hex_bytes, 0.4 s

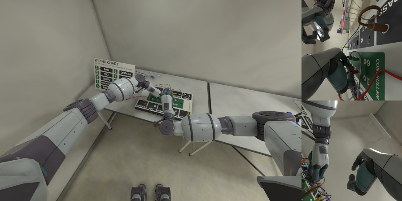R 143 528 480, 45 33 83, -28 -83 48, 6, tips 24 39 133, 26 77 135, 9 54 93. L 104 671 617, 63 65 42, -60 8 80, 0, tips 23 -45 133, 27 -69 135, 9 -54 86. Base. Head 0 51. Camera 740, 0 78 63, 100 0 0

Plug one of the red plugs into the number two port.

800800800800800800F2480080080080080080080080080081C80881F800800800FFF8087D77E48098247E48017FF7E7800800800800800
